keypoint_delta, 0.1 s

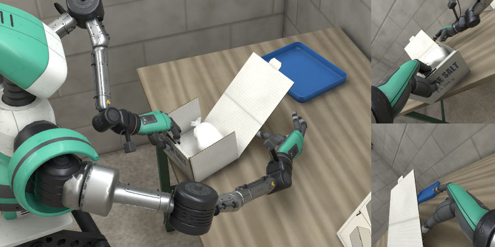R 196 1172 1307, -33 17 93, 92 -17 36, 96, tips 16 -15 121, 24 106 124, 6 106 125, -10 41 66, -21 39 59. L -104 1176 1251, 29 94 18, -88 34 -35, 5, tips 17 -36 124, 24 -58 125, 6 -54 125, -11 -44 56, -22 -42 51. Base. Camera 1253, -4 66 75, 100 5 0

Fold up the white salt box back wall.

R499502501496502496495505499t503499499i500500500m500501500r500500500l500500500 L517500511478505484469513483t501479492i498511496m499510495r500501500l501500501
